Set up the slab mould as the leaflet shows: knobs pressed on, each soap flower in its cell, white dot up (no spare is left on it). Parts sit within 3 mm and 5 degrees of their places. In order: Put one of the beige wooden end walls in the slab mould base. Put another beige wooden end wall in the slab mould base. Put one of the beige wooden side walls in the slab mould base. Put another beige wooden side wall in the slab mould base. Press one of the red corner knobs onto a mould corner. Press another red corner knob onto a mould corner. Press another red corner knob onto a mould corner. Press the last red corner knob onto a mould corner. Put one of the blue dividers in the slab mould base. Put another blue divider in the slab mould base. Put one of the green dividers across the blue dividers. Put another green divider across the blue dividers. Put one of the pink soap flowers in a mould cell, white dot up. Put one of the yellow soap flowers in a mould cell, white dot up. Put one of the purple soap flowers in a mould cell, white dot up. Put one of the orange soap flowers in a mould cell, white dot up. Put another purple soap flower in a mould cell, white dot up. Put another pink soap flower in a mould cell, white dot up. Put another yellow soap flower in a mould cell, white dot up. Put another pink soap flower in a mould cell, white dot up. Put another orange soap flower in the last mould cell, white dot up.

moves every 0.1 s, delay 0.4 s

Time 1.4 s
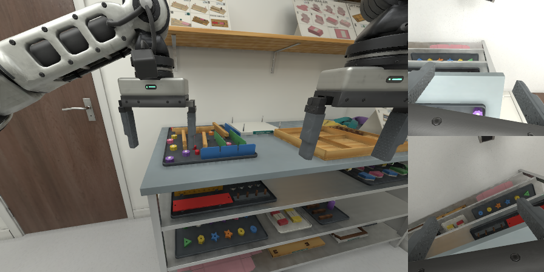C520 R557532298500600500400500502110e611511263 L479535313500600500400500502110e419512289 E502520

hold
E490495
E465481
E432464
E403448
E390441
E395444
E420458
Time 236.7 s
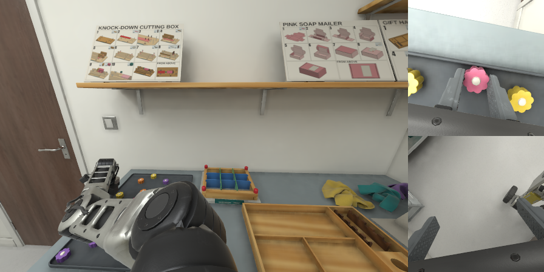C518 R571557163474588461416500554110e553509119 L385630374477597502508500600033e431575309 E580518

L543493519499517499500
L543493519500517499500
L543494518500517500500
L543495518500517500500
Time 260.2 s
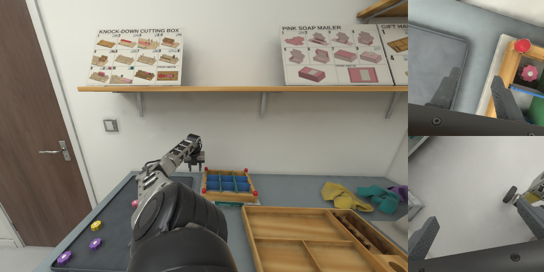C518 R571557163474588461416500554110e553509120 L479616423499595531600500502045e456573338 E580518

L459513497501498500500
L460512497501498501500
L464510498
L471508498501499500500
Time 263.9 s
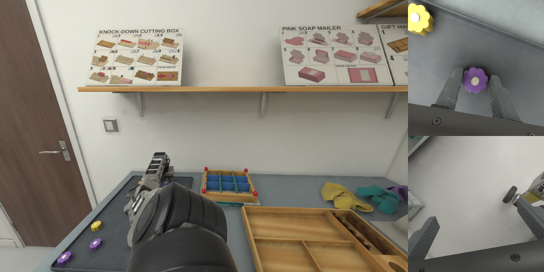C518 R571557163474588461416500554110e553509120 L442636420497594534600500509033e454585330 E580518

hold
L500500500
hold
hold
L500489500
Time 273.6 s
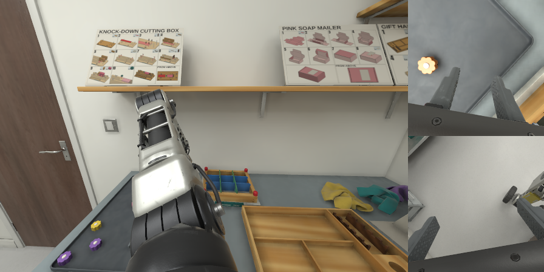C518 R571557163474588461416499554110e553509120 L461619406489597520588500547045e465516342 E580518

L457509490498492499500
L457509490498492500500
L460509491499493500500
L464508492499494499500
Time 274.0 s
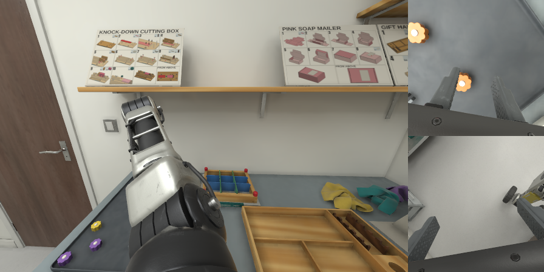C518 R571558163474588461416500554110e553509119 L442623402489598517582500557045e456521339 E580518

L471506493499495499500
L478504495500496500500
L487502498
L495501499
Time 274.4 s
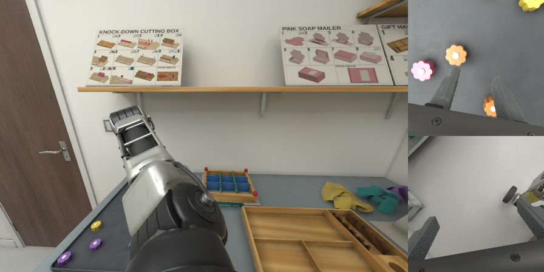C518 R571558163474588461416499554110e553509119 L425627397488598514575500566045e449528337 E580518

hold
hold
L500506500
L500512501
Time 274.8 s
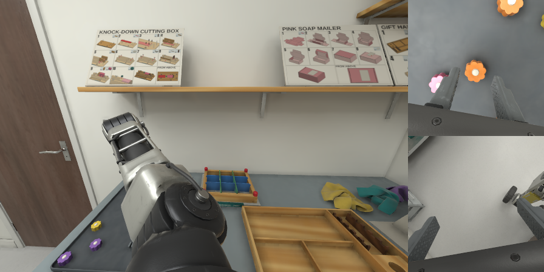C518 R571558163474588461416500554110e553509119 L419628396488598513573500568045e447531335 E580518

L500515502
L499514501
L500512501
L500509501
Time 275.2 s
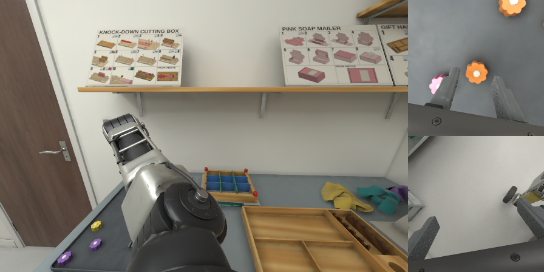C518 R571558163474588461416500554110e553509120 L418631396488598513573500568045e447533336 E580518

L500505500
L500502500
hold
hold
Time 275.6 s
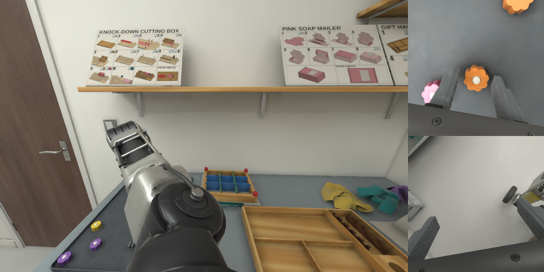C518 R571558163474588461416500554110e553509119 L418636396488598513573500568045e447537337 E580518

L500500500499500500496
hold
L500500500500500500496
L500500500500500500496
L500500500500500500496
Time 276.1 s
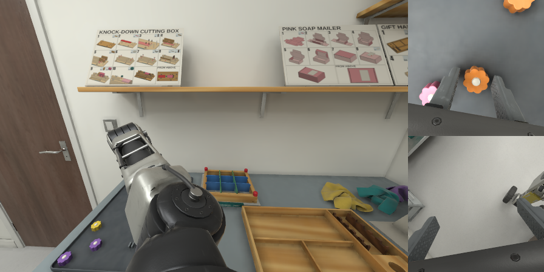C518 R571558163474588461416500554110e553509120 L418637396488598512573500568041e447538337 E580518

L500500500500500500496
L500500500500500500496
L500500500500500500496
hold
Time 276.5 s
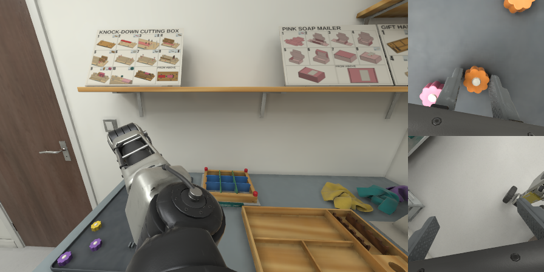C518 R571558163474588461416500554110e553509120 L418637396488598513573500568035e447538337 E580518

L500500500500500500496
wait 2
L500489500
L502478500
L510471501500503500500
L522471503500506500500
L534479505500510500500e508476498
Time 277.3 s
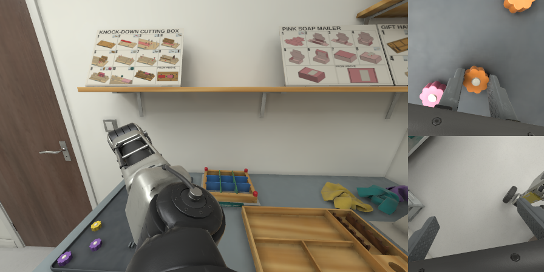C518 R571557163474588461416500554110e553509119 L418637396488598512573500568033e447536337 E580518

L542487507500512500500
L545491508500512499500
L545492508500513499500
L545492507500513500500
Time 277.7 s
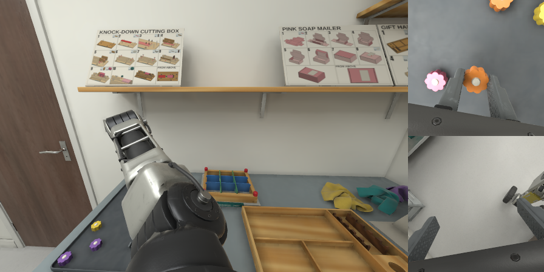C518 R571558163475588461416500554110e553509120 L425624397488598513577501564033e450525336 E580518

L544492507500513500500
L544492507500512499500
L544492507500512499500
L544492507500513500500e510498504
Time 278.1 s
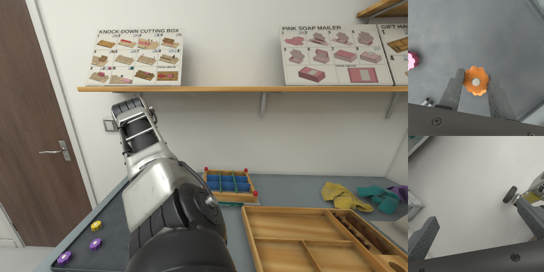C518 R571557163475588461416500554110e553509120 L444620401491598516588500547033e456518338 E580518

L544492507500513500500
L544492507500512500500
L545493507500512500500
L546495508500511500500
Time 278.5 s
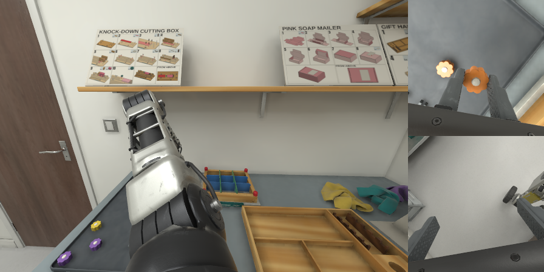C518 R571557163475588461416500554110e553509120 L466616405495598517596500527033e462516340 E580518

L545497509500510500500
L544499508500509499500
L543501507500508499500
L539503507500507500500
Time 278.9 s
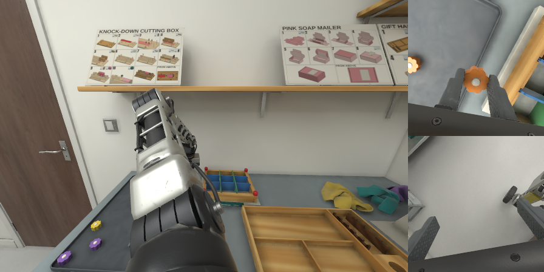C518 R571557163475588461416500554110e553509120 L484613408497598518599501511033e468517343 E580518

L534505506500505500500
L525509504500503500500
L515511502
L507507500
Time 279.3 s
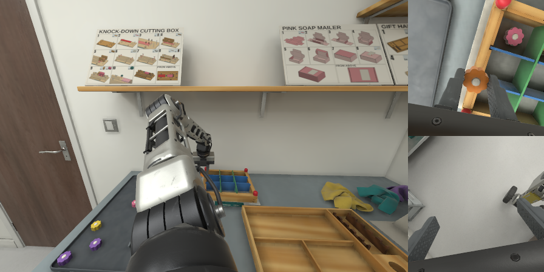C518 R571557163475588461416500554110e553509120 L503613411500598517600500498033e474522348 E580518

hold
hold
hold
L500503501
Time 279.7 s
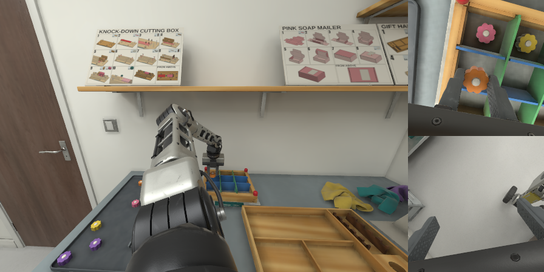C518 R571557163475588461416500554110e553509119 L512617413500599517600501494033e478528350 E580518

L500506501
L500509500
L500512500
L500515500
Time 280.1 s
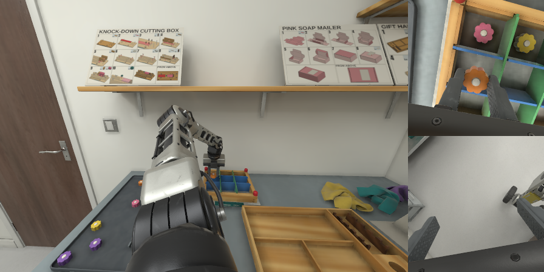C518 R571557163474588461416500554110e553509120 L512617413500598517600501494033e478528350 E580518

L500517500
L499517501
L499517500
L500514500
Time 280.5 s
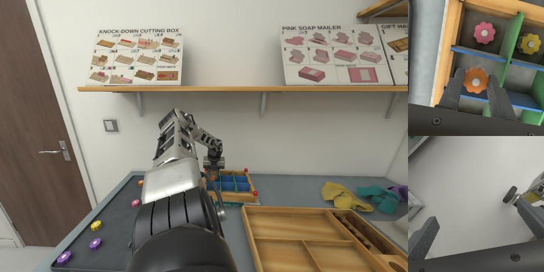C518 R571557163474588461416500554110e553509120 L512623413500599517600501494033e479531351 E580518

L500511500
L501508500
L501506499
L500504500
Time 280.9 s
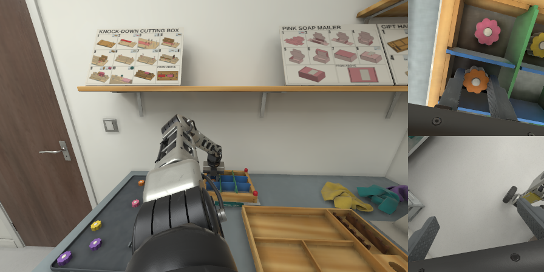C518 R571557163474588461416500554110e553509119 L512629413500598517600501494033e480536352 E580518

hold
L500501500
hold
hold
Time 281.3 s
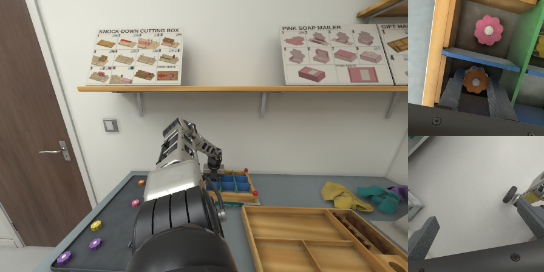C518 R571557163474588461416500554110e553509120 L512632413500598517600501494033e480538352 E580518

L500501500500500500514
L500501500500500500505
L500501500500500500496
L500500500500500500497
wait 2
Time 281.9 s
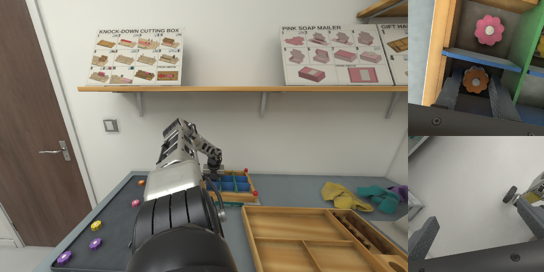C518 R571557163474588461416500554110e553509120 L512632413500598517600501494041e480538352 E580518

hold
hold
hold
hold
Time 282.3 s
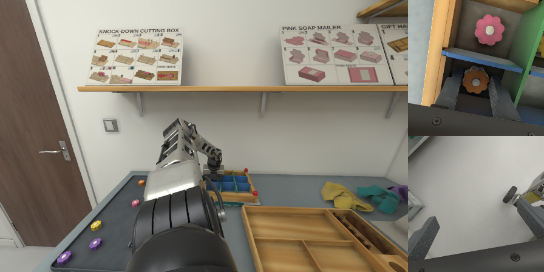C518 R571557163474588461416500554110e553509120 L512632413500598517600501494038e480538352 E580518

hold
L500497500
L500493500
L500488500
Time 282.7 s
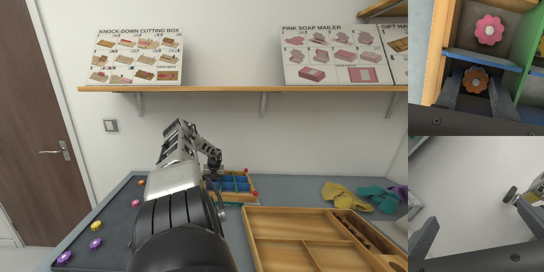C518 R571557163474588461416500554110e553509120 L512632413500598517600501494038e480538352 E580518

L500484500
L500482500498500500500
L500481499496500500500
L500481499495500500500
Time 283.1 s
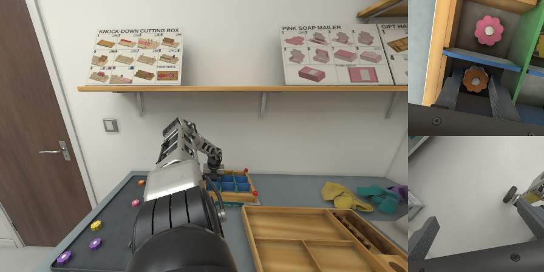C518 R571557163474588461416500554110e553509120 L512630413500598518600501494038e480536352 E580518

L501482499494500500507
L508484501493500500500
L516487502493500501500
L521491504493501501500
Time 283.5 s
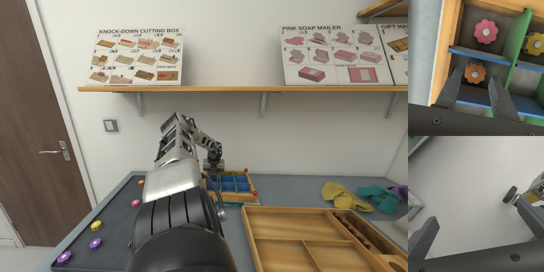C518 R571557163474588461416500554110e553509120 L512622412501599514600500494038e479532351 E580518

L523495505493500501500
L518499504493499501500e525550502
L513501502495499501500e528534500
L512499501
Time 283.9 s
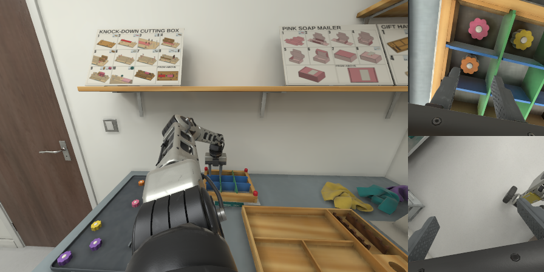C518 R571557163475588461416500554110e553509120 L517615413500600504600500494045e482540353 E580518

L505501499499500500500
hold
hold
hold
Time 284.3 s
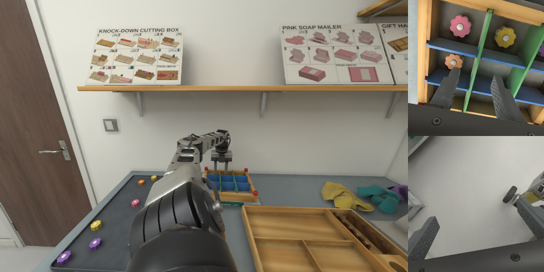C518 R571557163475588461416500554110e553508119 L525615414500600495600500494045e491556353 E580518

hold
hold
Le502505499
hold
L500501500e503509499
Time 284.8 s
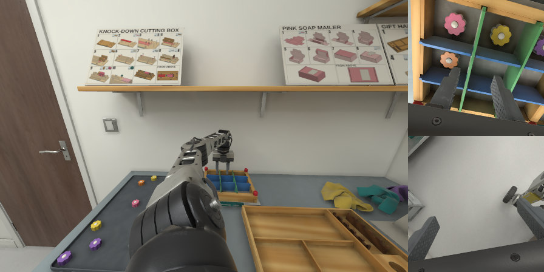C518 R571557163474588461416500554110e553509120 L525615414500600495600500494045e492556353 E580518

Le503512498
Le504512498
Le505510498
Le506510498
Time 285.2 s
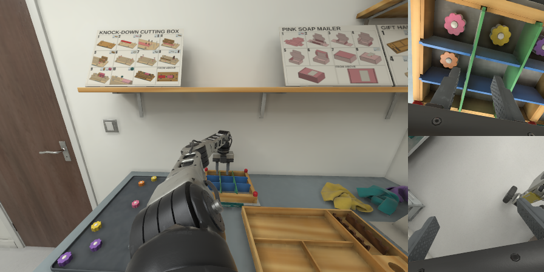C518 R571558163474588461416500554110e553509119 L525615415500600495600500494045e493559353 E580518

Le506509498
Le507509497
Le508509497
hold
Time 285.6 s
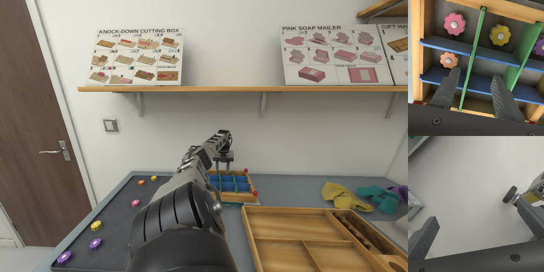C518 R571557163474588461416500554110e553509120 L525615415500600495600500494045e495563352 E580518

hold
hold
L495501496502499500500e488511497
L489500493504498500500e475519494
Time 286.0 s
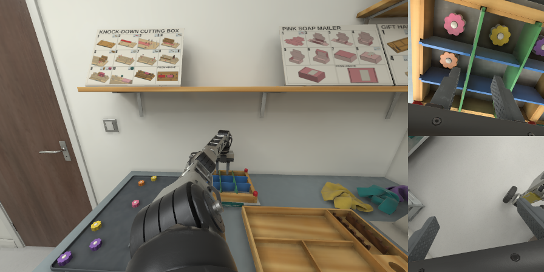C518 R571557163474588461416500554110e553509120 L525615415500600495600500494045e497567351 E580518

L484500491504498500500
L480499488505497500500
L475499486507495500500
L470498484508494500500
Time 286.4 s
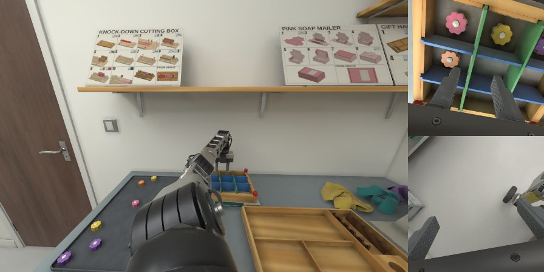C518 R571557163474588461416500554110e553509119 L523615413500600498600500496045e492571350 E580518

L466498481509494500500e461523477
L463499479509493501500e453515475
L461500477508491501500e451506475
L461500477506490501500e453500474
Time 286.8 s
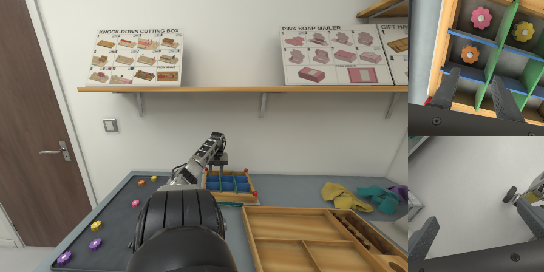C518 R571557163474588461416500554110e553509119 L510614406500599510600500504045e478582343 E580518

L461501476505489501500e455494473
L462502476504488501500e463497472
L462502476503487501500e473504470
L462502475502488501500
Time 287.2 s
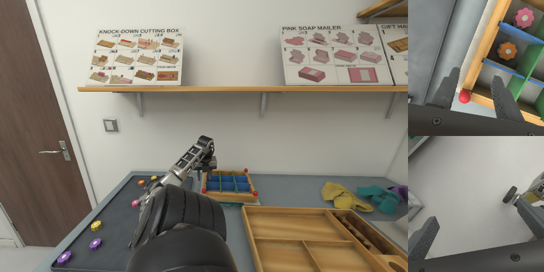C518 R571557163474588461416500554110e553509120 L495614397497598521599500515045e457586332 E580518

L461504475501489500500
L461506475499489500500
L462507474498489500500
L462508474498489500500
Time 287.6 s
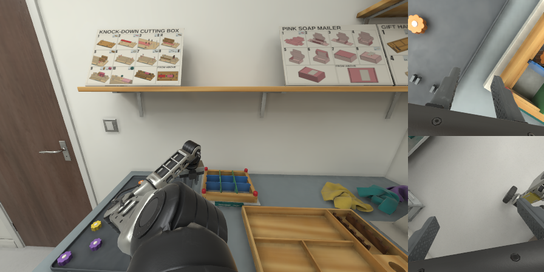C518 R571557163474588461416500554110e553509120 L479614386491596525594500533045e444587318 E580518

L462508474499489500500
L462507474499489499500
L462506475498489499500
L463506475498489499500
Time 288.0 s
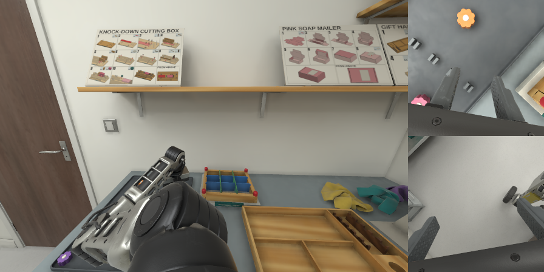C518 R571557163474588461416500554110e553509120 L459617373487597522586500551045e437590303 E580518

L462507474499489500500e497503469
L462508474499490500500
L463508475499490499500
L462507475499489499500
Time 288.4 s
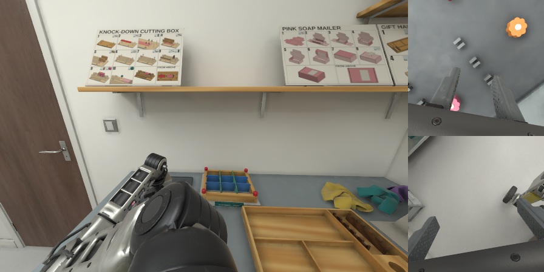C518 R571557163474588461416500554110e553509119 L445620363486597518578500563045e433590288 E580518

L462507474498489499500e503501476
L462508473499489499500e505503479
L463509474499489499500e504501480
L464508475499490499500e501498483
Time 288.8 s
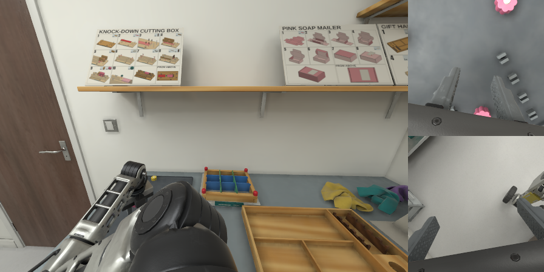C518 R571557163474588461416500554110e553509120 L428623352484598515567500574045e433590275 E580518

L467506478499491499500e500496486
L472505481499492499500
L479504486499493500500
L485503490500495500500
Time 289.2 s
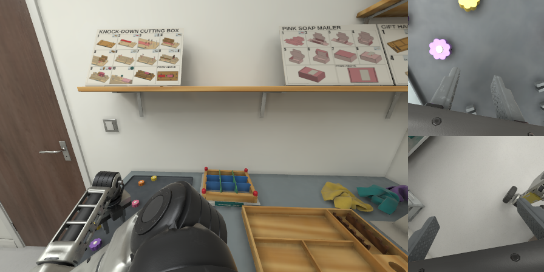C518 R571557163474588461416500554110e553509120 L412626341484598510554500584045e434590266 E580518

L493501495
hold
hold
hold
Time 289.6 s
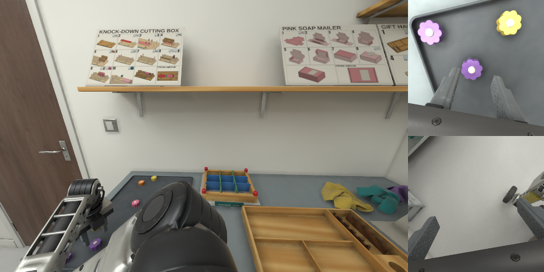C518 R571557163475588461416500554110e553509120 L402628334484598508545500589045e434589263 E580518

L500505500
L500511501
L500515501
L501515501
L500513500
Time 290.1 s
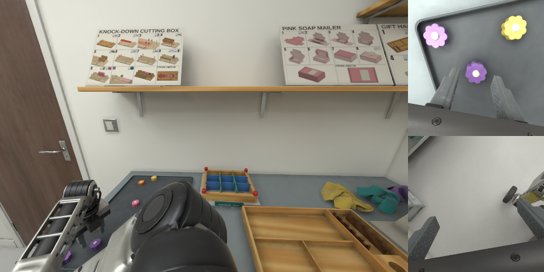C518 R571557163474588461416500554110e553509120 L402628333484598508545500589045e434589262 E580518

L501510500
hold
L500501500
hold
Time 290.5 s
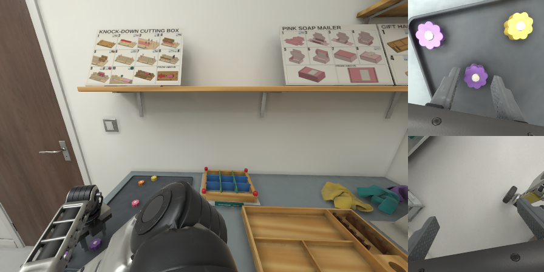C518 R571557163474588461416500554110e553509120 L402635334484598508545500589045e436591262 E580518

hold
L500500500500500500496
hold
L500500500500500500496
L500500500500500500496
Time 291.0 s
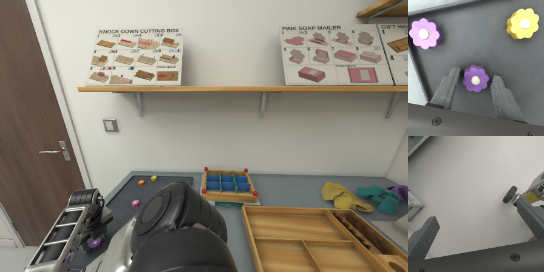C518 R571557163474588461416500554110e553509120 L402636334484598508545500589045e436591262 E580518

L500500500500500500496
L500500500500500500496
L500500500500500500496
hold
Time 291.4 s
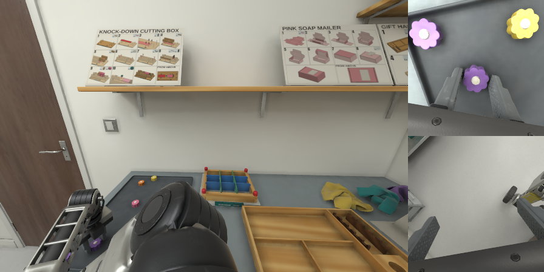C518 R571557163474588461416500554110e553509120 L402637334484598508545500589035e436591262 E580518

L500500500500500500496
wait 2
L500489500
L502478502500501500500e496495503
L513477510500505500500
L526483519500509500500
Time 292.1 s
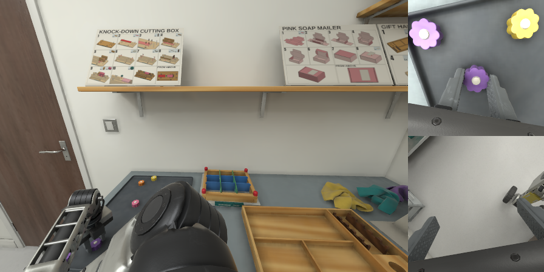C518 R571557163474588461416500554110e553509120 L402636334484598508545500589033e436591262 E580518

L534490525499511500500
L537495526499512500500
L538497527500513500500
L538498528501513500500e502507523
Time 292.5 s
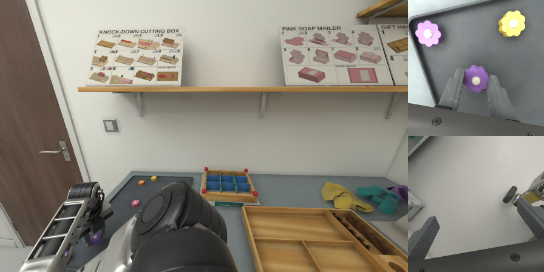C518 R571557163475588461416500554110e553509120 L406629337485598509549500587033e434590265 E580518

L539498528500513499500e503507526
L539498527500513499500e502504527
L539497527500513500500e502502528
L539497526500513500500e504502529
